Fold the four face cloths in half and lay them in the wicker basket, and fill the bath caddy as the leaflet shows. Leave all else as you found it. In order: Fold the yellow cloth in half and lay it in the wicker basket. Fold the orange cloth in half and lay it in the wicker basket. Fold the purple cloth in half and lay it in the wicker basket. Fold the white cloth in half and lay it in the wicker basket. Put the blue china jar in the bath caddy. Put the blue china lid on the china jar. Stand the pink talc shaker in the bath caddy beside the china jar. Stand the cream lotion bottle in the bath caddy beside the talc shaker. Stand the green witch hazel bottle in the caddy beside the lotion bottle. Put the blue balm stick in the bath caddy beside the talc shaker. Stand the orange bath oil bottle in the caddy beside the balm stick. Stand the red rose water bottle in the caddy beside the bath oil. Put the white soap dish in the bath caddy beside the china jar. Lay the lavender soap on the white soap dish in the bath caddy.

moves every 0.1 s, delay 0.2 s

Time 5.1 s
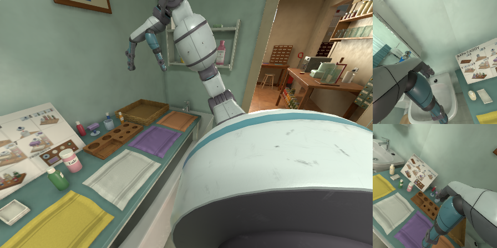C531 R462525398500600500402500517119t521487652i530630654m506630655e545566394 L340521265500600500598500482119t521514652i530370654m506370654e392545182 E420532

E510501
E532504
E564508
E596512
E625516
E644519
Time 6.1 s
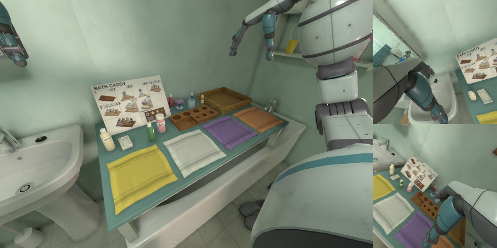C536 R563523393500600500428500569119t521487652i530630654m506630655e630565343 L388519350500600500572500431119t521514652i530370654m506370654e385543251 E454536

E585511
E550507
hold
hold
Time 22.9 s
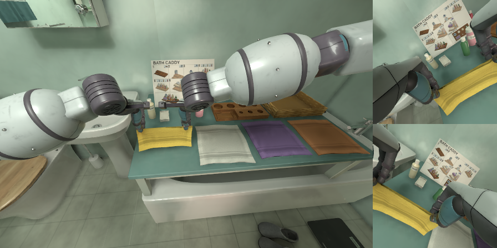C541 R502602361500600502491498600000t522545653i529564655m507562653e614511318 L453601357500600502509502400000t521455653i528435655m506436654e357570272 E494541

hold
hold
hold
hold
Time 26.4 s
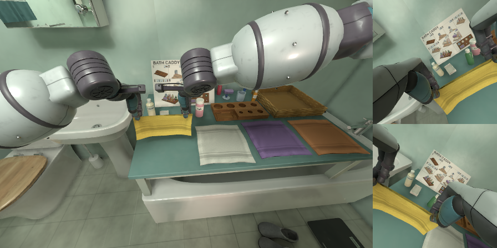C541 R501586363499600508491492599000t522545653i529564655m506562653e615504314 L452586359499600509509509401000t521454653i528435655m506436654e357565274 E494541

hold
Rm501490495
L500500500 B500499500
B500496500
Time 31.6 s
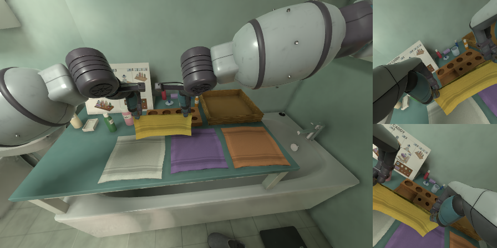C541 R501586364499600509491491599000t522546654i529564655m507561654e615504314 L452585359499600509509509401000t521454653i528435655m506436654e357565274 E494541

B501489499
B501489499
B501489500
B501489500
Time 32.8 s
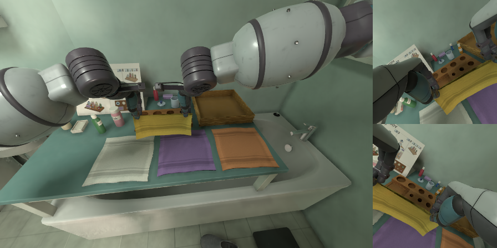C541 R501586364499600509491491599000t522546654i529564655m507561654e616504314 L452585359499600509509509401000t521454653i528435655m506436654e357565274 E494541

B500492499
B501493499
B501495500
B500496500
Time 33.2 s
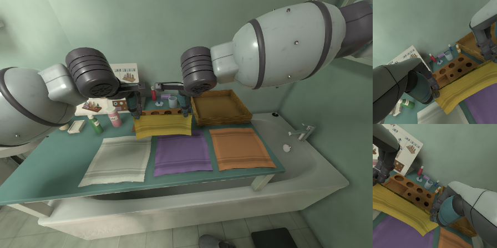C541 R501586363499600509491491599000t522546654i529564655m507561654e615504314 L452585359499600509509509401000t521454653i528435655m506436654e357565274 E494541

B500496500
B500497500
B500498500
hold
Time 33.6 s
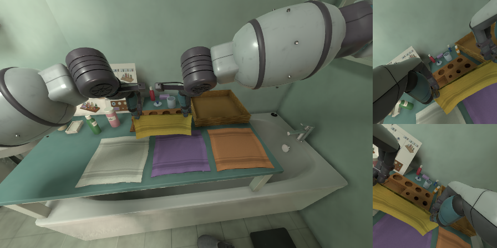C541 R501586363499600509491491599000t522546654i529564655m507561654e615504314 L452585359499600509509509401000t521454653i528435655m506436654e357565274 E494541

hold
hold
hold
hold
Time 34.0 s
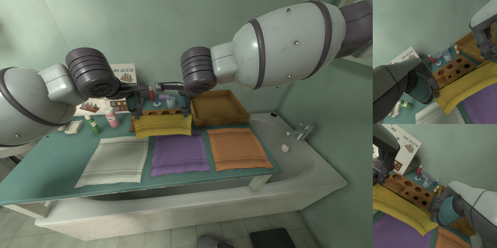C541 R501586364499600509491491599000t522546654i529564655m507561654e615504314 L452585359499600509509509401000t521454653i528435655m506436654e357565274 E494541

hold
L500500500
hold
hold
hold
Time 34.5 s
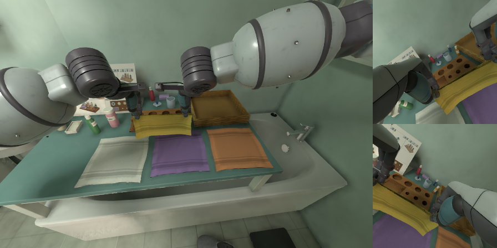C541 R501586364499600509491491599000t522546654i529564655m507561654e615504314 L452585359499600509509509401000t521454653i528435655m506436654e357565274 E494541

hold
R500500500
hold
hold
L500500500
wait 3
R510499503 L510500502
R522499507 L522499506
R536498512501500500500 L536498510501500500500
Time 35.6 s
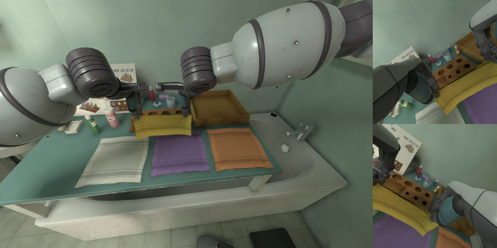C541 R502586364499600509491491599000t522546654i529564655m507561654e615504314 L453585359499600509509509401000t521454653i528435655m506436654e357565274 E494541

R544497516e538510477 L545497514502499501500e533502537
R546496520501499501500 L548498518e537501539
R545497522502499501500 L545497521e539499537
R542498522 L542498522502500500500e538500532
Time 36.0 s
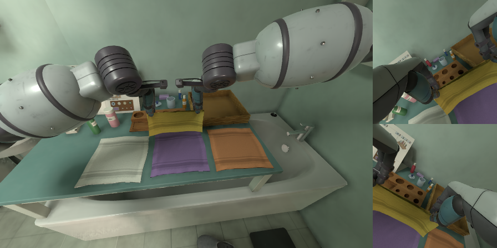C541 R517584369499600510491490599000t522546654i529564655m507561654e626506307 L468584364499599510510510401000t521454653i528435655m506436654e367566286 E494541

R540498522 L540497522e537499529
R539497522502500500500 L539498522502500500500e536499526
R538498522 L538498523e536498524
R537499521502499500500 L536498523502499500500e534497521
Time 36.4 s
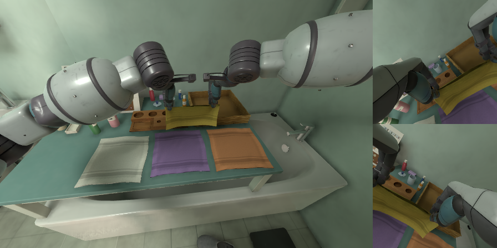C541 R534583379499599512490488599000t522546654i529564655m507561654e640510298 L486583373499599511510512401000t521454653i528435655m506436654e383566300 E494541

R534499522 L533498523
R531499523502500500500 L530499523502500500500
R528499525502500500500 L527500523503500500500
R526499526 L524500524
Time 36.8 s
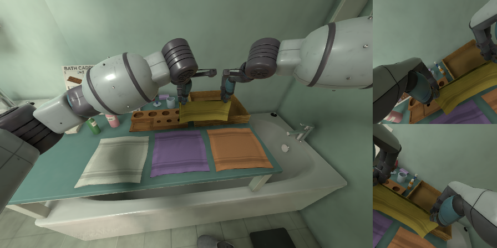C541 R549583389498599514489486598000t522546654i529564655m507561654e647514291 L501583383498599513511513401000t521454653i528435655m506436654e398565310 E494541

R524499527502500500500 L522500525502500500500e525495511
R521500526 L520500526502499500500e523494510
R519502525502499500500 L517501527503499500500e521496508
R517501525502499500500 L515501527e518497506
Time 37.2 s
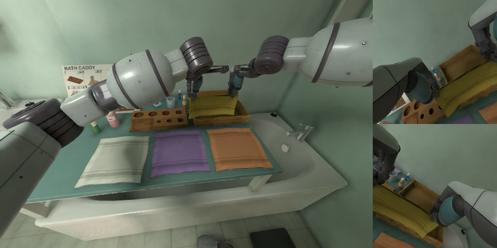C541 R560583400498599516489484598000t522546654i529564655m507561654e649515289 L511583394498599515511515402000t521454653i528435655m506436654e411563315 E494541

R514500527503500500500 L512500528503500500500
R512500531 L511500531503500500500
R512501534503500500500e492504511 L510501533503500500500
R511500536e490505513 L509501536503500500500
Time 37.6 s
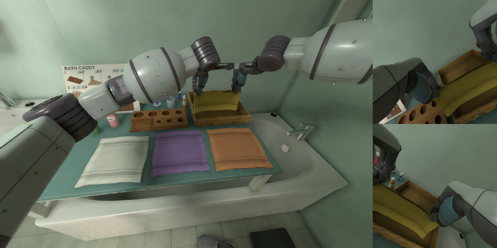C541 R567583411498598518488482598000t522546654i529564655m507561654e648516290 L518583405497598518512518402000t521454653i528435655m506436654e420561319 E494541

R511500537503500501500 L508503539503500500500
R509501538 L507503539503500500500e523495505
R507503539503500500500 L506503539503500500500e522493504
R505503537503500500500 L504501538504500500500
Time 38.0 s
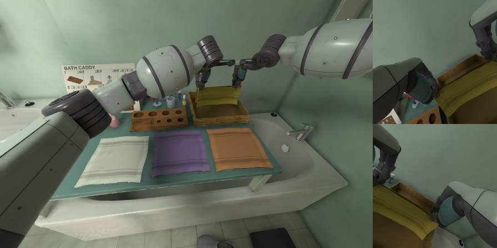C541 R571583427497598521488479597000t522546654i529564655m507561654e643517296 L522583421497598520512520403000t521454653i528435655m506436654e430560322 E494541

R503504535503500500500 L502501536
R501502532503500500500 L501499532504500499500
R500502528503501500500 L498500528
R498502525 L496502524503500500500
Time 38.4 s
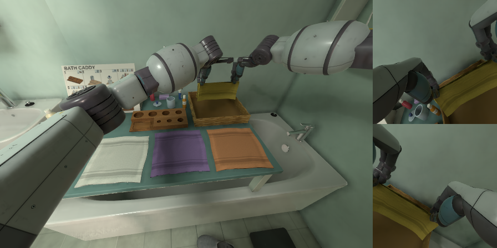C541 R573584442497597523488477596000t522546654i529564655m507561654e635518304 L524584436496597523512523403000t521454653i528435655m506436654e441557323 E494541

R497505522502500500500 L497505522
R498509520 L496509521e513498501
R498512518 L497513520e512498500
R498514517 L497515518e511496500
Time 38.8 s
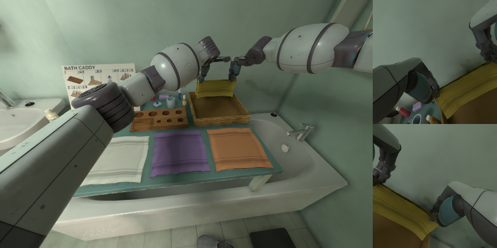C541 R572585452497597525488475596000t522546654i529564655m507561654e628520311 L524585446496597525512525404000t521454653i528435655m506436654e449556324 E494541

R499514516 L497516517e511494500
R499514515 L497515516e511492500
R498514514 L497515514e511493500
R498513513 L497513513e513497500
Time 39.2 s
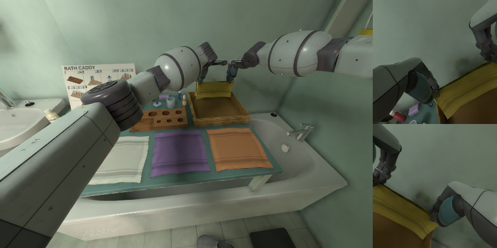C541 R572591459497597525488474596000t522546654i529564655m507561654e621524316 L523591453496597525512525404000t521454653i528435655m506436654e455554324 E494541

R498511512 L497512512e513501499
R498511510 L498512511
R498511509 L499512510
R499510509 L498511510
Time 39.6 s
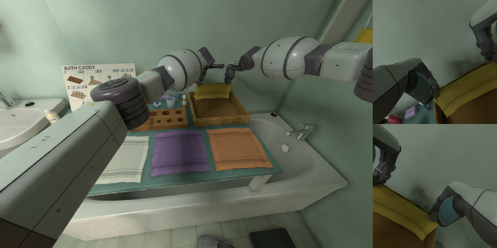C541 R571597465497597525488474596000t522546654i529564655m507561654e616528320 L522597459496597525512526404000t521454653i528435655m506436654e461552324 E494541

R500510508 L499510508
R500508506 L499508506
R500507504 L499506503
hold
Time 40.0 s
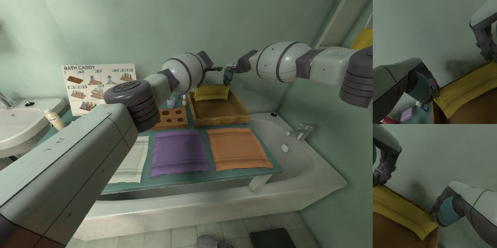C541 R570601469497597526488474596000t522546654i529564655m507561654e611532323 L522602463497597525512526404000t521454653i528435655m506436654e468553323 E494541

hold
hold
L500500500
hold
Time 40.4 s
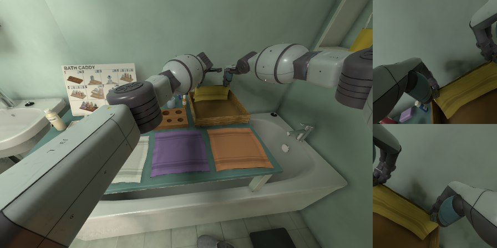C541 R570603469497597526488474596000t522546654i529564655m507561654e610534324 L522603464497597526512526404000t521454653i528435655m506436654e470554323 E494541

hold
hold
R500500500
hold
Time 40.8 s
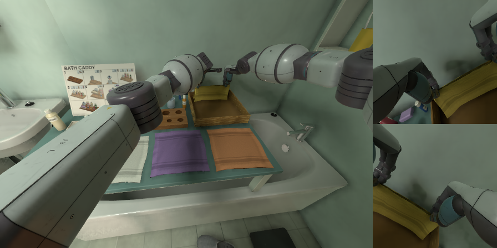C541 R570603469497597526488474596000t522546654i529564655m507561654e610533324 L522603464497597526512526404000t521454653i528435655m506436654e470554323 E494541

hold
hold
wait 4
R501501497501500500500 L500500497501500500500
R501502493502500500500 L500501493502500500500
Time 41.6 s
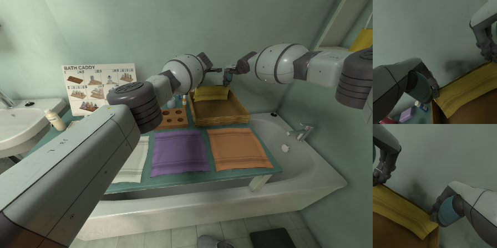C541 R570603469497597526488474596000t522546654i529564655m507561654e610534324 L522603464497597526512526404000t521454653i528435655m506436654e470554323 E494541

R502502489503500500500 L499502488503501500500
R502503486504500500500 L500503486503501500500t504467486
R502504485504500500500 L500504484504500500500
R503505485504500501500e520503489 L502505484504500500500
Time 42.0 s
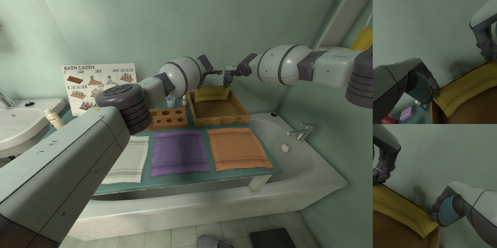C541 R571603467497596528488471595000t522546654i529564655m507561654e613532322 L522603461496596529511529405000t521454653i528435655m506436654e462556324 E494541

R502505485504500501500e521508488 L502506484503500500500t504467486i501523490
R502506484504500501500 L502506485503500501500i501524489
R502506484504500500500 L502505485503500501500i501524489
R502507484503500500500 L501504485503500500500m501511494e482504499
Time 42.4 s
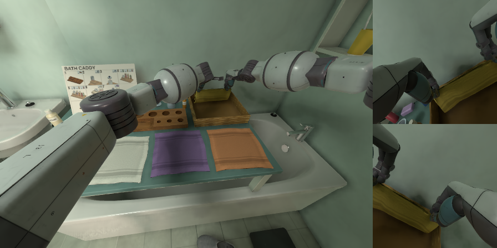C541 R571606461496594534489465593000t522546654i529564655m507561654e622533317 L522605455496594534511534407000t521453653i528434655m506436654e451560324 E494541

R501506485503500501500 L501505485503500500500e483503499
R502507486503500501500 L501506485503500501500
R502507487504500501500 L502506485503500501500
R502507487504500501500e513506489 L501508486503500500500
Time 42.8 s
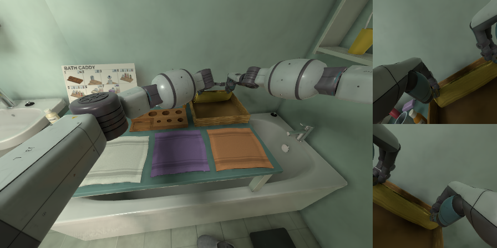C541 R572608454496592540489460591000t522546654i529564655m507561654e630537312 L523607448496592540511540409000t522453653i529434655m506437654e444561323 E494541

R503508487503500500500e511501490 L500510487503500500500
R502508488503499500500e509500492 L500510488503500500500
R502511488503499500500e509504492 L501511489503500501500
R503511489504500501500e508504493 L502513489503500501500m500511495
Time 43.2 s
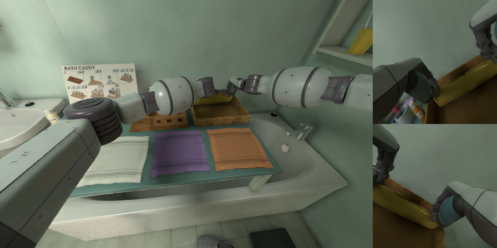C541 R573611448495589545490455589000t522546654i529564655m507562654e635540307 L524611442495589545511545411000t522453653i529434655m506437654e438565322 E494541

R503511489504500501500e507504494 L502513488503500501500
R502512488503500500500e507502493 L502512488503500500500t504467486
R502513488e505499495 L501511489t504466485i500525489
R501512489e503497497 L501512490
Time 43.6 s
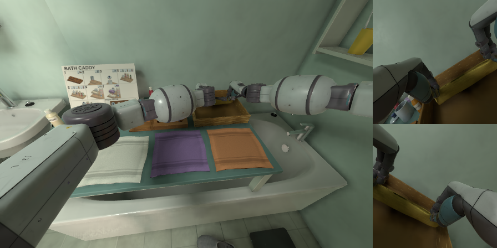C541 R573615444494587549490450586000t522546654i529564655m507562654e639542304 L525616437495587549510549413000t522453653i529434655m505439653e436569321 E494541

R502513491e501496499 L501512491
R502513492e500495500 L501511492m502509495
R501514492e499496501 L500512492i499526488
R500513493e500501500 L500513493
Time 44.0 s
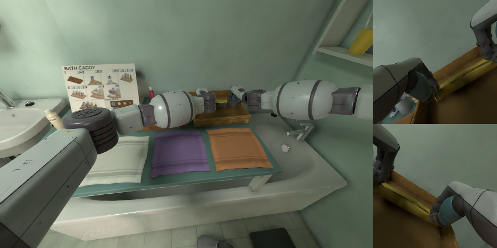C541 R574621439495586550490450586000t522546654i529564655m507562654e640541303 L525620433495587550510550414000t521451653i529434656m505439653e434572320 E494541

R500510496e501505499 L500510496
R500509496e501505499 L500509497
R500505498e500502500 L500505498
L500503499
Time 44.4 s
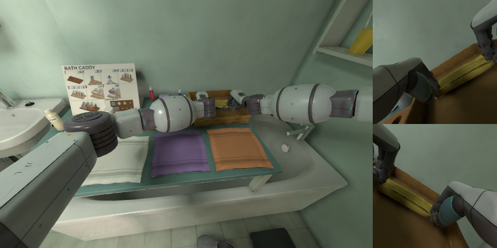C541 R574625437495586550490450586000t522546654i529564655m507562654e641541303 L525625431495587550510550414000t522451653i531435656m506439653e433575319 E494541

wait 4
R501501501
R501502501
hold
hold
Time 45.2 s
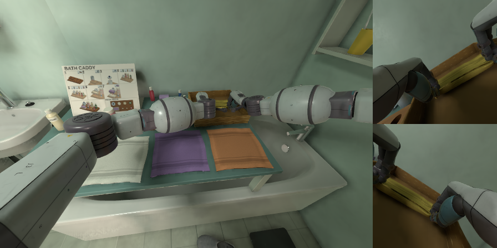C541 R574626437495587550489450586000t522546654i529564655m507562654e641542303 L525625430495587550510550414000t522451653i531435656m506439653e433575319 E494541

hold
Rt503530487i499479490m500493495 Lt503473488i498521490m500506496
Rt501509495i500498498m499508499 L500503500t501493496i499499498m499491500
R500500500t500484500i500521500m499521501 Lt500518500i500480499m500479501
Rt499475501i500527500m500525501 Lt500525502i501471500m500472502
R499499500500500501500t500473501i500527499m500521500 Lt499534503i501473500m501477501
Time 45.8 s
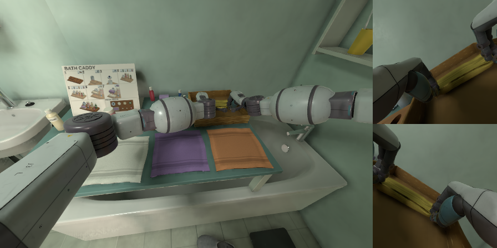C541 R574626436495587550490450586000t522547653i530565656m506564654e641542303 L525626430495587550510550414000t522447651i527436654m506439652e433575319 E494541

Ri500515499m500514500 L500500500500500501500t499518501i501486500m500485500
R499502498t500485500i500504499 L501501499t499513501i501496500m500493500
Rt500487500 Lt499511500
R500503499t500488501m500501500 Lt499511500
